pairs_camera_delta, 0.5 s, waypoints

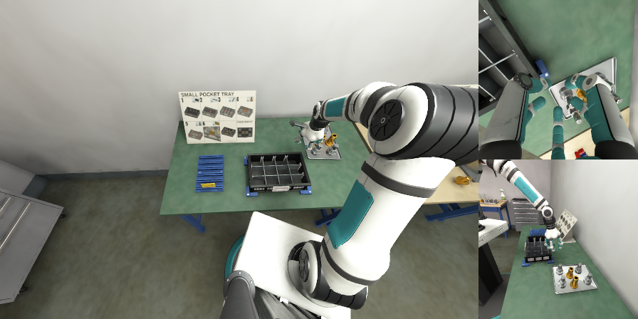R 349 -99 832, 10 33 94, 96 -26 -1, 46, tips 0 -31 147, 30 -9 147, 18 25 146, -19 25 146, -30 -10 146. Base. Camera 799, 0 -53 -85

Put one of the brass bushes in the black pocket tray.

position x=+139 y=-59 z=+59 rotation rx=+8.5 ry=+1.5 rz=-9.2 grip=-1 thumb thumb_x=+0 thumb_y=+1 thumb_z=+0 index index_x=+0 index_y=+0 index_z=+0 middle middle_x=+0 middle_y=+0 middle_z=+0 ring ring_x=+0 ring_y=+0 ring_z=+0 little little_x=+0 little_y=+0 little_z=+0
